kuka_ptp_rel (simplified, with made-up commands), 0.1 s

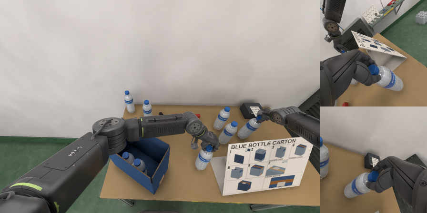R joints 56 62 -78 59 60 -30 46, 592 -549 205, 10 6 -99, 86 -51 6, 23, tips 12 21 104, 18 56 105, 4 57 105, -10 51 102, -24 53 92. L joints 61 -3 -90 71 81 -45 -21, 403 -221 213, -10 -6 -99, 1 100 -6, 22, tips 12 -22 104, 18 -56 105, 3 -58 105, -10 -51 102, -23 -53 92. Torso joints 862. Base. Head 1 47. Camera 137 -4 792, 68 2 -73, 2 -100 0

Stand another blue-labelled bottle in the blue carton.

R: PTP_REL {A1 0.71, A2 0.72, A3 0.32, A4 1.07, A5 0.25, A6 -1.16, A7 -0.32}
R: GRIP(7.3)
R: SET_thumb({thumb_x 0.0, thumb_y 2.3, thumb_z -1.0})
R: SET_index({index_x -0.3, index_y -1.1, index_z -0.6})
R: SET_middle({middle_x -0.5, middle_y -1.0, middle_z 0.1})
L: PTP_REL {A1 2.37, A2 0.43, A3 1.51, A4 2.41, A5 0.55, A6 -2.20, A7 2.34}
L: GRIP(7.0)
L: SET_thumb({thumb_x 0.5, thumb_y -1.0, thumb_z -0.5})
L: SET_index({index_x -0.3, index_y 0.9, index_z 0.4})
